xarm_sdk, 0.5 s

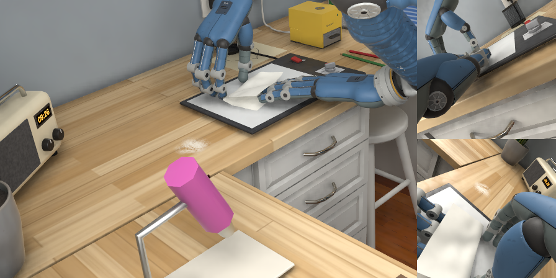R 735 -325 800, 3 -2 -100, 56 83 0, 79, tips 27 22 198, 37 128 200, 7 128 199, -22 129 194. L 514 -223 693, 36 -18 -92, -80 45 -40, 46, tips 93 -165 119, 47 -229 154, 8 -245 163, -31 -231 155. Camera 619 1021 1368, 13 -87 -47, -99 -8 -11
right.set_servo_cartesian([735.3, -324.8, 799.5, 179.8, 2.1, 146.2])
right.set_gripper_position(439)
right.move_thumb(26.5, 22.4, 198.3)
right.move_index(36.9, 127.5, 199.7)
right.move_middle(7.2, 127.8, 199.3)
right.move_ring(-21.6, 129.2, 193.7)
left.set_servo_cartesian([514.0, -223.4, 692.9, -156.4, 0.6, -118.8])
left.set_gripper_position(255)
left.move_thumb(92.7, -165.3, 118.5)
left.move_index(46.8, -229.4, 154.1)
left.move_middle(7.7, -245.1, 162.6)
left.move_ring(-30.7, -231.3, 155.2)

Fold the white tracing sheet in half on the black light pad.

right.set_servo_cartesian([735.3, -324.6, 799.5, 179.8, 2.0, 146.2])
right.move_thumb(26.6, 22.1, 198.3)
right.move_index(37.7, 127.9, 199.7)
right.move_middle(7.1, 127.4, 199.3)
right.move_ring(-21.7, 129.5, 193.7)
left.set_servo_cartesian([519.8, -226.3, 693.9, -156.2, 1.0, -118.8])
left.set_gripper_position(251)
left.move_thumb(91.6, -165.3, 118.0)
left.move_middle(7.7, -244.8, 162.8)
left.move_ring(-30.6, -231.1, 155.3)
